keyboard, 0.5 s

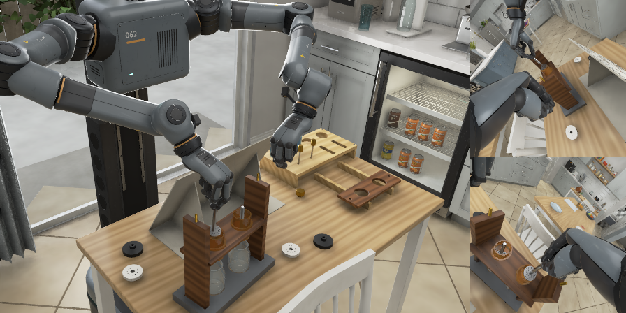R -24 641 882, 0 100 0, 87 0 -48, 0, tips 17 42 122, 24 53 124, 6 49 123, -14 43 56. L 147 649 1077, -1 100 0, 63 0 78, 0, tips 16 -45 122, 24 -50 124, 6 -47 123, -14 -43 57. Base. Camera 937, 2 51 86, 100 -3 0

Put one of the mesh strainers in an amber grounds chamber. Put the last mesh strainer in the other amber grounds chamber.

L> d44 f77 s15 q4
